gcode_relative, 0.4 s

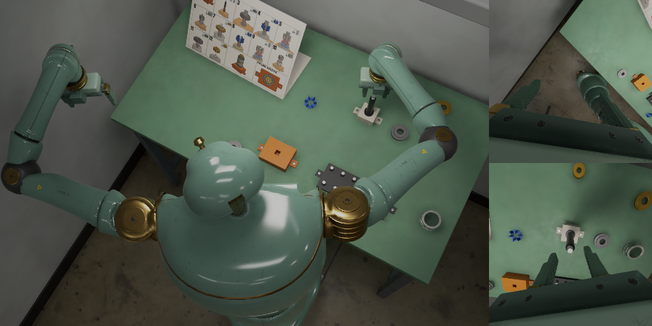R 495 -386 1022, 0 0 -100, -12 -99 0, 50. L 394 419 1250, 0 0 -100, 0 -100 0, 110. Base. Camera -265 -117 2548, 34 8 -94, 0 -100 -9

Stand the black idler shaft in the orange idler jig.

T1 G91 G1 X-0.7 Y1.1 Z-7.9
